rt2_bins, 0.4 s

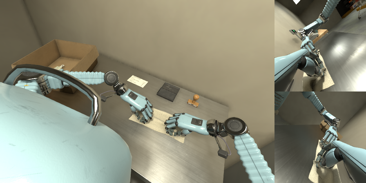R 519 -118 917, 0 7 -100, -2 100 7, 0, tips 17 82 125, 24 98 127, 6 100 126, -11 96 123, -28 100 106. L 502 56 917, 4 -6 -100, -8 99 -7, 2, tips 16 -82 125, 25 -99 127, 6 -100 127, -11 -98 123, -27 -101 107. Camera 135 -91 1462, 66 33 -68, 51 -85 9

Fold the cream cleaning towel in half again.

0 129 123 128 127 128 133 222 128 121 131 129 135 129 128 134 128 128 136 128 128 136 128 128 132 128 130 128 134 192 128 135 129 128 120 128 128 123 128 128 122 128 128 122 128
